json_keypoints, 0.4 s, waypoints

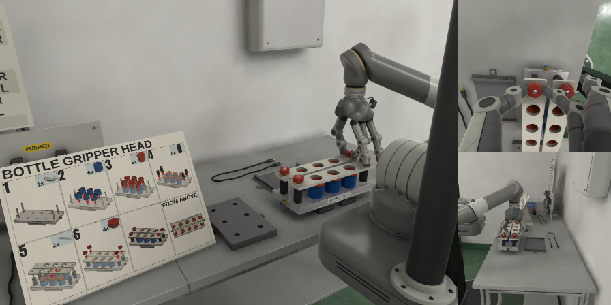R 404 -233 129, 0 0 -100, -100 7 0, 25, tips 0 -25 176, 30 95 177, 0 23 177, -30 95 176. Base. Camera -268 625 524, 80 -48 -36, -53 -85 -4
{"arm": {"points": [404.1, -233.0, 248.9, 426.8, -234.6, 128.9, 381.8, -231.5, 128.9], "thumb": [0.0, -25.0, 175.9], "index": [30.3, 94.6, 176.7], "middle": [0.0, 23.3, 177.4], "ring": [-30.3, 95.0, 176.0]}, "base": [0.0, 0.0, 0.000]}

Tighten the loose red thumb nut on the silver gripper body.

{"arm": {"points": [403.7, -231.7, 249.0, 428.7, -233.4, 129.0, 378.9, -230.1, 129.0], "thumb": [0.0, -27.9, 176.2], "index": [30.3, 94.5, 176.8], "middle": [0.0, 26.1, 177.6], "ring": [-30.3, 94.9, 176.0]}}
